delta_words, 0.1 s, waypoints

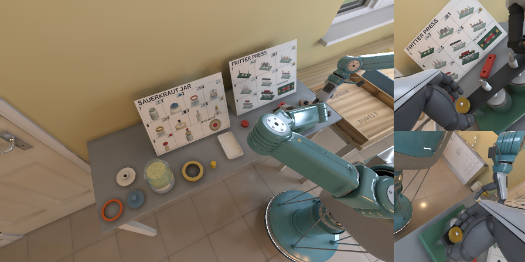R 563 727 592, 1 100 1, -78 1 -63, 46, tips 15 16 124, 21 77 126, 4 77 125. L 380 726 511, 1 100 0, 41 0 -91, 46, tips 15 -16 124, 21 -78 125, 4 -77 125. Base. Camera 846, -3 84 54, 100 4 0

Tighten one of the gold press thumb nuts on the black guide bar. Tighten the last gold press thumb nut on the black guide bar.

R ccw 38 tipright 1 close 4t500503500i500496500m500497500 L away 2 ccw 38 tipleft 1 close 4t500497500i500503500m501502500 B500500500
